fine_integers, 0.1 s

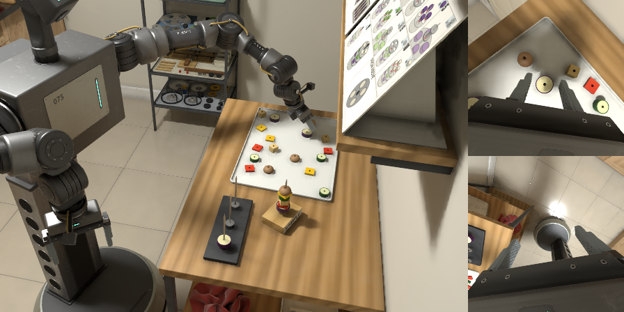R 402 -310 224, 0 0 -100, -57 -82 0, 110. L 600 659 56, 34 42 -84, 77 -63 0, 54. Base. Camera 1005 -741 1053, -35 69 -63, 88 48 3
40243,-30973,22364,-29951,9427,10,11000,60011,65936,5631,-25303,-11956,-7440,5436,0,0,0

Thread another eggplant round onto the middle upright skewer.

40238,-30942,22372,-29955,9428,10,11000,60021,65893,5110,-25301,-11963,-7453,5436,3,-1,4
